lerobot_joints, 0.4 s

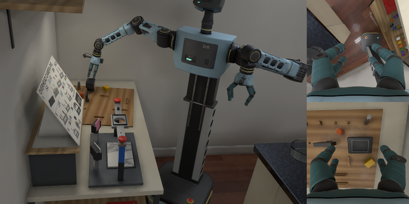R joints 79 122 -118 70 -69 46 -89, 85 -760 164, 11 -17 -98, -87 -49 -1, 102, tips 19 -59 131, 19 59 131, -19 60 131, -19 -59 131. L joints 82 79 -62 126 -79 107 -41, 360 299 400, 0 0 -100, 0 -100 0, 60, tips 19 38 131, 19 -38 131, -19 -37 131, -19 38 131. Torso joints 834. Base. Camera 1647 449 978, -81 -37 -46, -45 89 9
{"right_j1.pos": 78.8, "right_j2.pos": 121.8, "right_j3.pos": -117.6, "right_j4.pos": 70.4, "right_j5.pos": -69.0, "right_j6.pos": 46.0, "right_j7.pos": -88.5, "right_grip.pos": 92, "right_thumb_x.pos": 18.9, "right_thumb_y.pos": -59.3, "right_thumb_z.pos": 131.1, "right_index_x.pos": 18.6, "right_index_y.pos": 59.1, "right_index_z.pos": 131.5, "right_middle_x.pos": -18.6, "right_middle_y.pos": 59.6, "right_middle_z.pos": 131.1, "right_ring_x.pos": -18.6, "right_ring_y.pos": -59.4, "right_ring_z.pos": 131.5, "left_j1.pos": 81.9, "left_j2.pos": 78.8, "left_j3.pos": -61.5, "left_j4.pos": 126.3, "left_j5.pos": -78.7, "left_j6.pos": 107.2, "left_j7.pos": -41.1, "left_grip.pos": 54, "left_thumb_x.pos": 18.6, "left_thumb_y.pos": 38.4, "left_thumb_z.pos": 130.8, "left_index_x.pos": 18.6, "left_index_y.pos": -38.0, "left_index_z.pos": 131.0, "left_middle_x.pos": -18.6, "left_middle_y.pos": -37.4, "left_middle_z.pos": 131.2, "left_ring_x.pos": -18.6, "left_ring_y.pos": 37.6, "left_ring_z.pos": 131.0, "t1.pos": 834.0, "forward.pos": 0.0, "left.pos": 0.0, "turn_left.pos": 0.0}

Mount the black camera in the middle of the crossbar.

{"right_j1.pos": 85.3, "right_j2.pos": 117.4, "right_j3.pos": -127.1, "right_j4.pos": 63.2, "right_j5.pos": -65.3, "right_j6.pos": 43.2, "right_j7.pos": -93.1, "right_grip.pos": 91, "right_thumb_x.pos": 18.9, "right_thumb_y.pos": -59.2, "right_thumb_z.pos": 131.2, "right_index_x.pos": 18.6, "right_index_y.pos": 58.5, "right_index_z.pos": 131.6, "right_middle_x.pos": -18.6, "right_middle_y.pos": 59.1, "right_middle_z.pos": 131.2, "right_ring_x.pos": -18.6, "right_ring_y.pos": -58.6, "right_ring_z.pos": 131.6, "left_j1.pos": 81.9, "left_j2.pos": 78.8, "left_j3.pos": -61.6, "left_j4.pos": 126.4, "left_j5.pos": -78.7, "left_j6.pos": 107.2, "left_j7.pos": -41.1, "left_grip.pos": 54, "left_thumb_x.pos": 18.6, "left_thumb_y.pos": 38.7, "left_thumb_z.pos": 130.8, "left_index_x.pos": 18.6, "left_index_y.pos": -37.3, "left_index_z.pos": 130.5, "left_middle_x.pos": -18.6, "left_middle_y.pos": -37.7, "left_middle_z.pos": 131.2, "left_ring_x.pos": -18.6, "left_ring_y.pos": 38.0, "left_ring_z.pos": 131.0, "t1.pos": 834.0, "forward.pos": 0.2, "left.pos": 0.1, "turn_left.pos": 0.0}
